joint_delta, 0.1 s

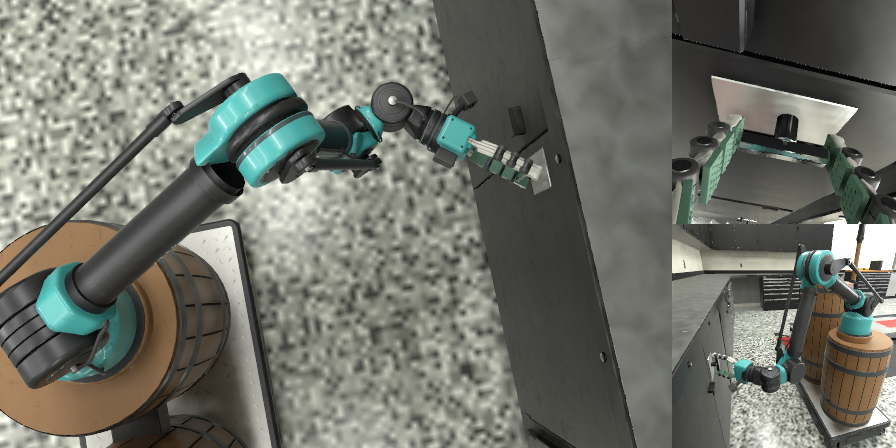R joints 65 66 163 -90 63 0, 317 -803 745, -62 -79 1, 1 0 100, 69. Camera 173 -462 1987, 10 -1 -100, -19 -98 -1

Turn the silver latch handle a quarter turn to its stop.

R503504502485494491525
